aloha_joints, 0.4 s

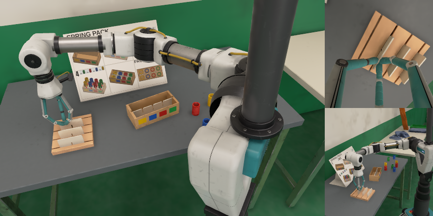R joints 91 15 -79 58 -99 96 85, 671 -13 58, 0 0 -100, -73 68 0, 0, tips 0 -7 198, 4 3 199, -4 3 199. Torso joints 280. Base. Camera -19 341 713, 41 -62 -67, -85 -52 -3
[1.585, 0.267, -1.385, 1.015, -1.727, 1.670, 1.487, 0.00, 0.000, -0.007, 0.198, 0.004, 0.003, 0.199, -0.004, 0.003, 0.199, 0.280, 0.000, 0.000, 0.000]

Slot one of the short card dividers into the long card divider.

[1.656, 0.323, -1.356, 1.106, -1.678, 1.753, 1.404, 0.15, 0.000, 0.012, 0.190, -0.020, -0.012, 0.186, 0.019, -0.012, 0.186, 0.280, 0.000, 0.000, 0.000]
